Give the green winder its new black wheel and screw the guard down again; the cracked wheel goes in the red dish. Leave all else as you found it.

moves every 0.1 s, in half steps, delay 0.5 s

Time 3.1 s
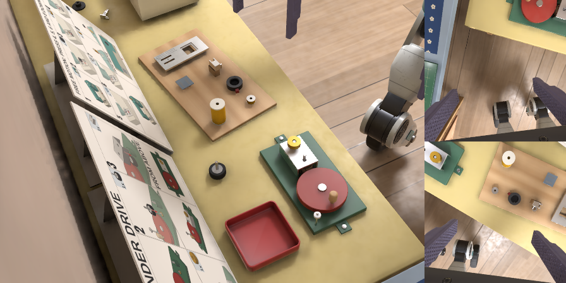C552 R515688472501600500425501566128e529651539 L594683399499600503425497567128e663648401

hold
B503500497
B513500490
B525500481
B537499471
R498502501 L497502499 B547498463
B555498457
B561498452
B564497450
R498502501 L498500501 B563497450
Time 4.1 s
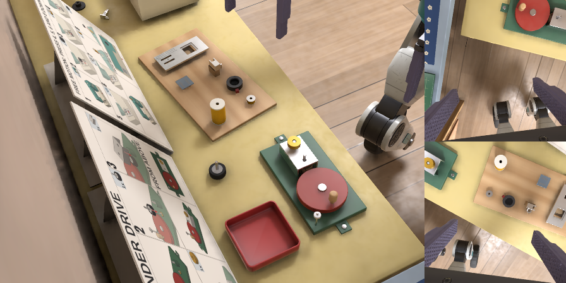C552 R506688472501600500428500570128e524651538 L582683396498600503429497571128e650648394

B561497452
B556497455
B549498461
B539499469
B528499477
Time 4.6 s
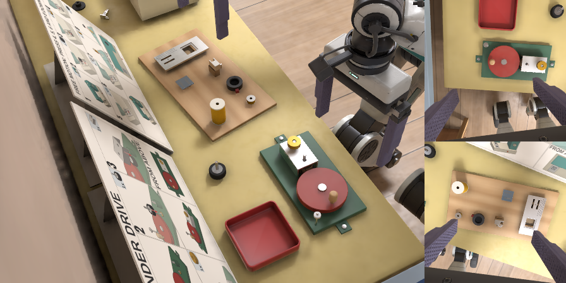C552 R479688477501600500440500580128e509651539 L541683390499600503441497581128e614648378

R502496499 B516499487
R502498499 L502498499
L503498498
R502498499
hold
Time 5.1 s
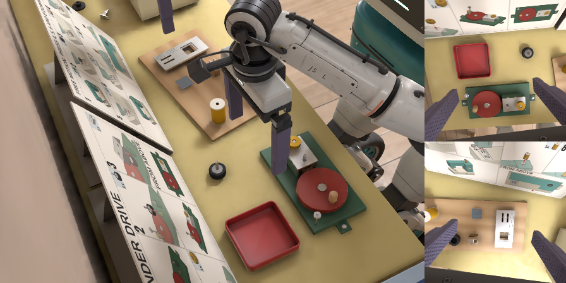C552 R454688486501600500453501588128e492651543 L502683390500600504455497589128e567648367

hold
hold
R511502491500514500460e501494502 L492500491e501490502
R525504479500530500460e504484502 L480500480e502478506
R546508461500554500460e507468503 L468498464e495470515
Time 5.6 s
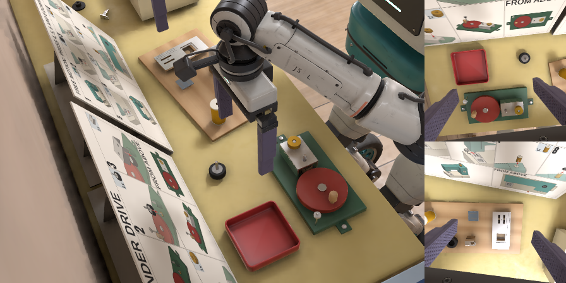C552 R454688487501600500454501589128e491651543 L501683390500600503455497589128e565648366

R565512445500576500460e511452498 L458498453e491466523
R574514434500588500460e508456486 L463498460e490468525
R578514429497592499460e502472473 L473500472
R580514428497594499478e498482463 L484500486
R580516428499596498500e498484456
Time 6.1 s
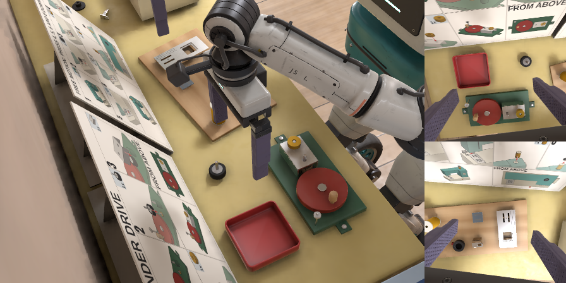C552 R457689484501600500469500595115e492649544 L498683387500600504455497589128e565646367

R578516429499596498500e500482448
R575514429497594499500
R575516429497594499500
R577516427499596498500
R577516427499596498500
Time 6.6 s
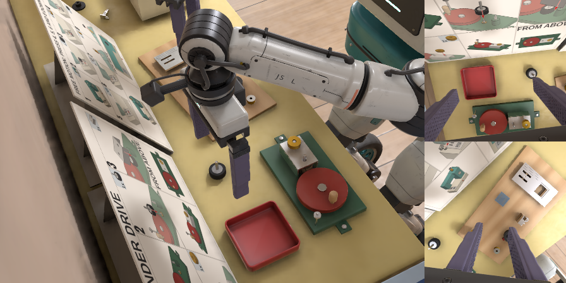C552 R480693464500600500557500582044e493639536 L491683379500600504455497589128e562640373

R577514430498596501500e520472431
R575512431498596501500e523476428
R575514431497594499500e525484427
R574524430499594498500
R570538432499590498500
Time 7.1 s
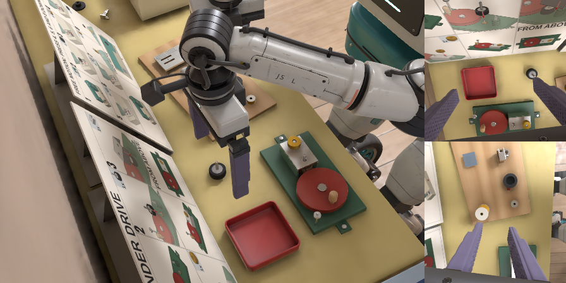C552 R502697444499600500600501507044e495634518 L491683379500600503455497589128e562640372

R558558446498574501500
R541572464498554501500
R522562482497530499500
R509542492
R502520499500502500500
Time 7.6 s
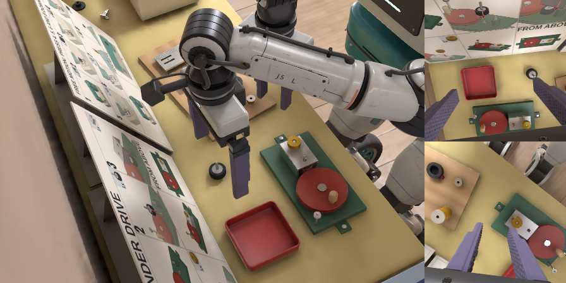C552 R520702427499600501574501433044e501629501 L491683379500600503455497589128e562640372

R500506500500500500500
hold
hold
R502514499
R502528499
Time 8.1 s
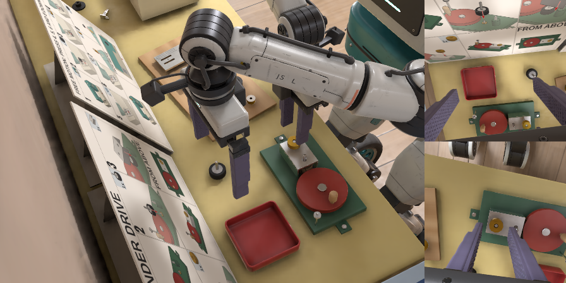C552 R528717420499600501548501412044e505633490 L491683379500600503455497589128e562640372

R502534499
R502530499
R502522499
R500512500500500500460
R500506500500500500460
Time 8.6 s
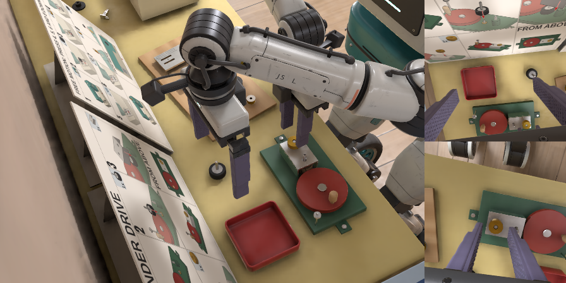C552 R528720420499600500548501412044e504634489 L491683379500600503455497589128e562640372

R500504500500500500460
hold
R499500498500500500474
hold
hold
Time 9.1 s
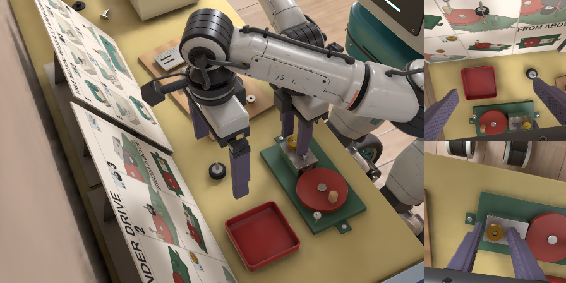C552 R528725420499600501548501412044e504637488 L491683379500600503455497589128e562640372

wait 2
R499502498498454501500
R499502498497408499500
R499502498499390498500
R501502497500386500500
R501502497500386500500
R501502497499388498500
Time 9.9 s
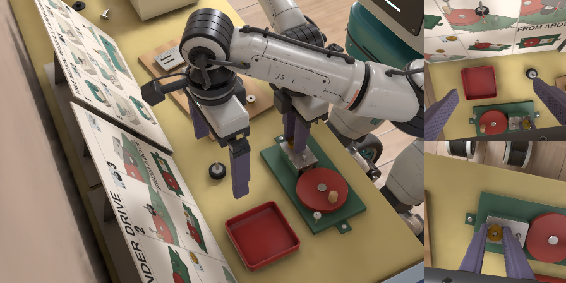C552 R528725420499600501551501414025e504637488 L491683379500600503455497589128e562640372

R501504497499388498500e496514500
R501504497499386498500
R501502497499386498500
R501502497500388500500
R501502497500388500500
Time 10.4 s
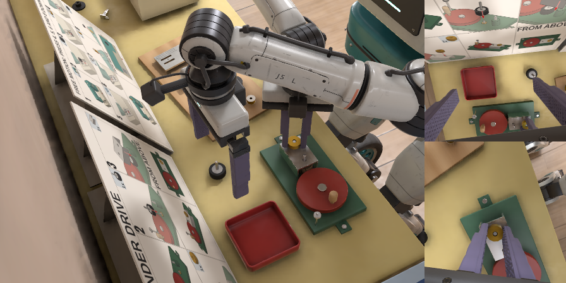C552 R528725420499600500600501509025e501644489 L491683379500600503455497589128e562640372

R502502499500388500500
R502502499502386499500
R502502499502386499500
R502502499500388500500
R502502499500388500500
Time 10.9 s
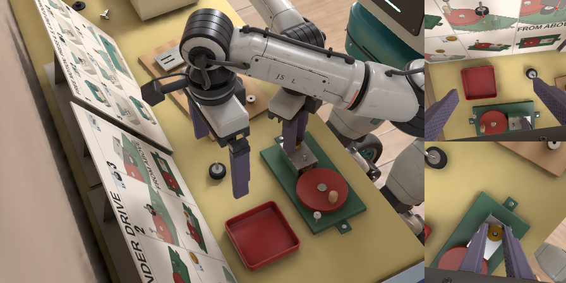C552 R527725420500600499542501591025e500647489 L491683379500600503455497589128e562640372

R502502499502386499500
R502502499502386499500
R500502500500388500500e501504497
R500502500500396500515
R500502500500434500511
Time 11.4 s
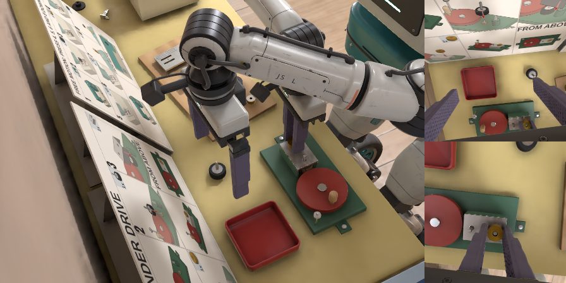C552 R527725419501600500442501582025e499651489 L491683379500600503455497589128e562640372

R500502500500476500500
hold
R500502500
hold
R500500500500508500500
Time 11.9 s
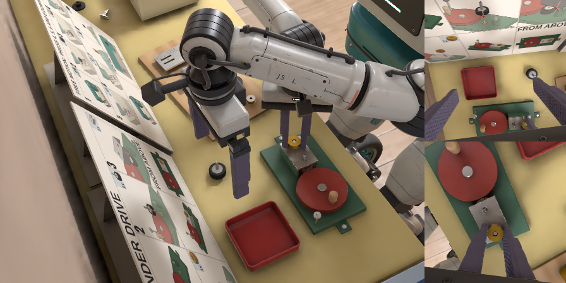C552 R527725419501600501400501507025e499653489 L491683379500600503455497589128e563640372

R500500500500546500500
R500500500500588500500
R500500500500608500500
R500500500500610500500
R500500500500610500500
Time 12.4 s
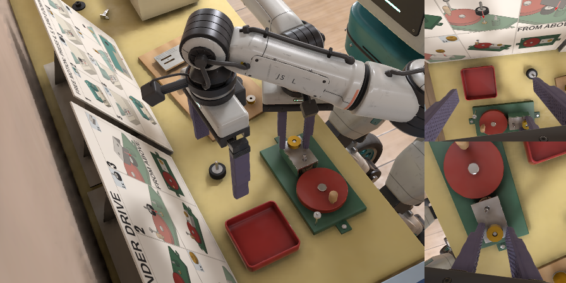C552 R527725419500600501400500504036e499653489 L491683379500600503455497589128e562640372

R500500500500612500500
R500500500500612500500e503482501
R500500500500612500500
R500500500500612500500
R500500500498610501500
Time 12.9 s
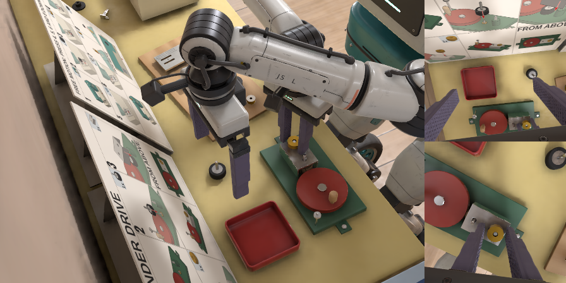C552 R527726419501600500445500584036e499651489 L491683379500600503455497589128e562640372

R500500500498610501500
R501500502500612500500
R500500500499612498500
R500500500500612500500e506482498
R500500500500610500500
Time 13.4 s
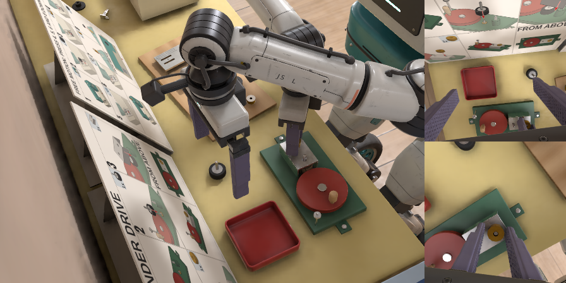C552 R527726420501600499536500593036e500648489 L491683379500600503455497589128e563640372

R502500499500610500500
R500500500500612500500
R500500500500612500500
R500500500500610500500e511474498
R498500501500610500500
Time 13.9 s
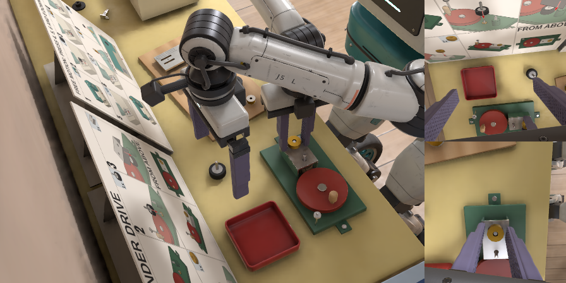C552 R528726420499600499600501505036e501643488 L491683379500600503455497589128e562640372

R498500501500612500500
R500500500500612500500
R500500500500612500500
R500498500500610500500
R500498500500610500500
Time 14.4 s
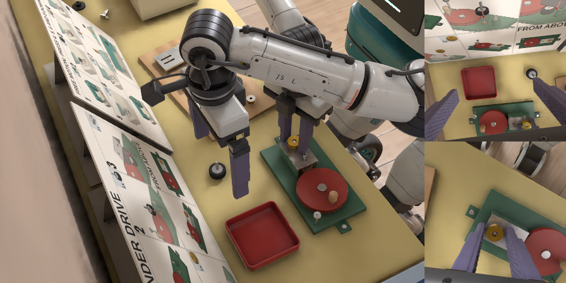C552 R528726419499600500555501416036e503638488 L491683379500600503455497589128e562640372

R500500500500604500500
R500500500500566500500
hold
hold
R500500500500500500464
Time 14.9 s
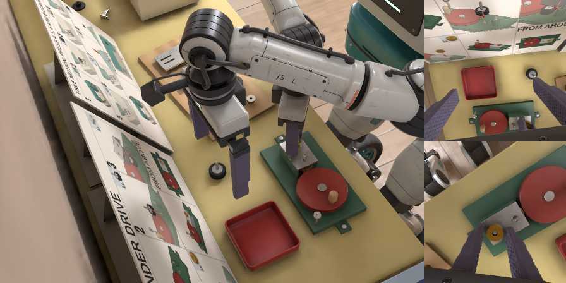C552 R528725419500600501464500407036e506633488 L491683379500600503455497589128e562640372

hold
hold
hold
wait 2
R500500500500492500500
R500500500500452500500
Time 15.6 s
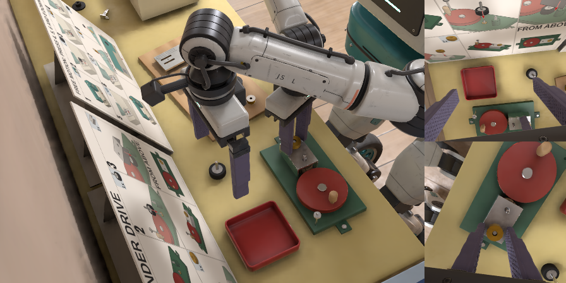C552 R528725419500600501431500428036e508629487 L491683379500600503455497589128e562640372

R500500500500412500500
R500500500500394500500
R500500500500390500500
R500500500500388500500
R500500500500388500500
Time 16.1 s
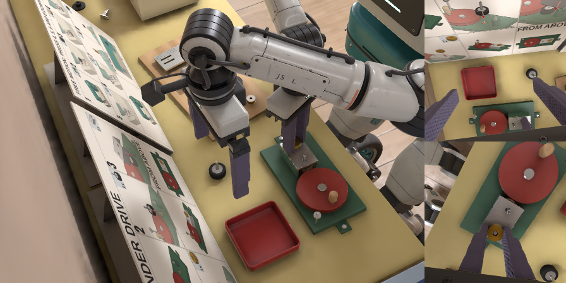C552 R528725419500600501443500418025e507630487 L491683379500600503455497589128e562640372

R500500500500388500500
R500500500500388500500
R500500500500388500500e496512500
R500500500500390500500
R500500500500390500500
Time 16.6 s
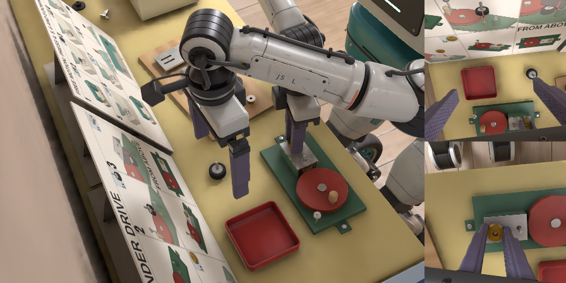C552 R528725419499600500540500409025e503638488 L491683379500600503455497589128e562640372

R500500500500388500500
R502500499500388500500
R502500499500388500500
R500498500500388500500
R500498500500388500500
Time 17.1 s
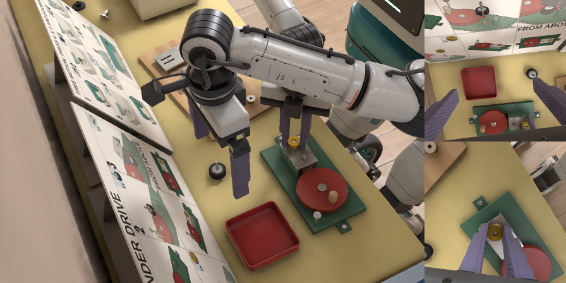C552 R528725420500600499599500489025e501642489 L491683379500600503455497589128e563640372

R500498500500390500500
R500498500500390500500
R500498500500388500500
R500500500500388500500e498506501
R500500500500388500500
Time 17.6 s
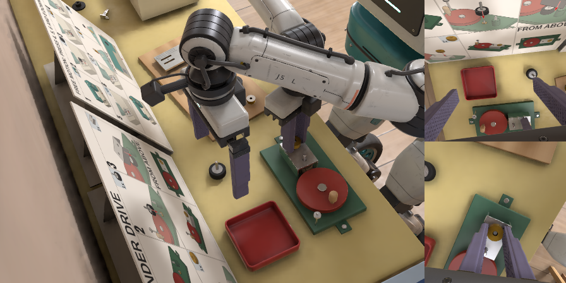C552 R527725420500600499559500581025e500648489 L491683379500600503455497589128e562640372

R500500500500388500500
R500500500500390500500
R500500500500390500500
R499500498500388500500
R501500497500396500515
